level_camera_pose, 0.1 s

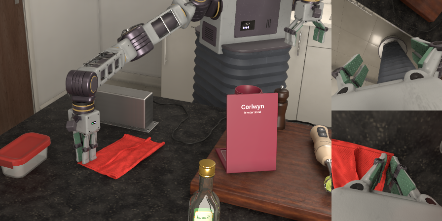R -228 742 1293, 1 100 -5, -79 4 62, 12. L 506 491 1686, 0 100 0, -92 0 -39, 112. Camera 761, 1 41 91, 100 -2 0
R443685573501600495421504562012 L626623671500600500408500461112

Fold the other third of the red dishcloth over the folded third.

R443686573501600494421504562012
